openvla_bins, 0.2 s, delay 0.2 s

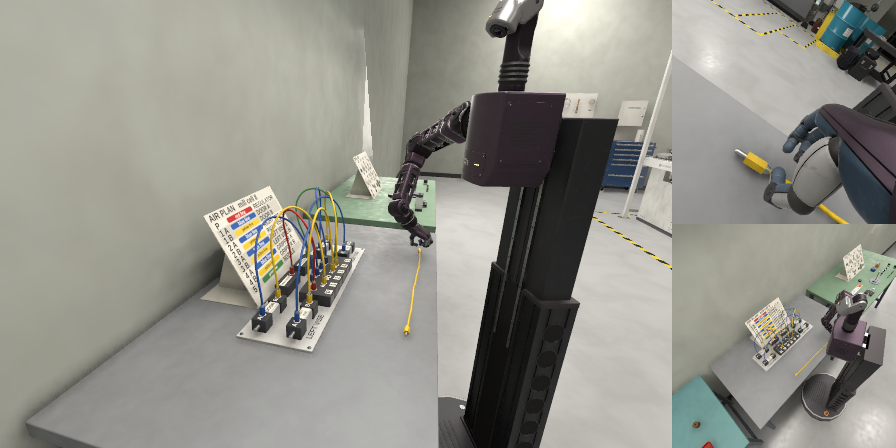R 339 94 1359, 3 86 50, 98 8 -20, 9, tips 14 24 91, 14 55 92, 6 36 63, -8 34 56, -18 33 50. Base. Camera 541, 2 -95 -31

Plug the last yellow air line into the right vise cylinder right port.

129 136 131 128 128 128 32 128 128 128 128 128 128 128 128 128 128 128 128 128 128 128 128 128 128
